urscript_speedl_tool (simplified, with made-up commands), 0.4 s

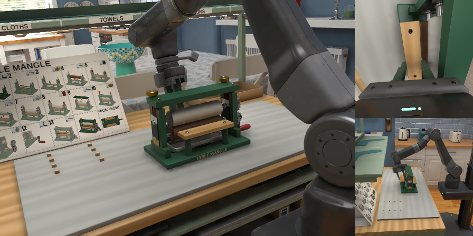R -21 286 921, 13 96 -24, 47 -28 -84, 39. Base. Camera 1184, -2 32 95, 100 7 0

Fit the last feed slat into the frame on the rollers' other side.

speedl(in_tool([0.001, 0.003, 0.005, 0.00, 0.00, 0.00]), a=5)
rq_move(178)
set_base([0.000, 0.000, 0.000])
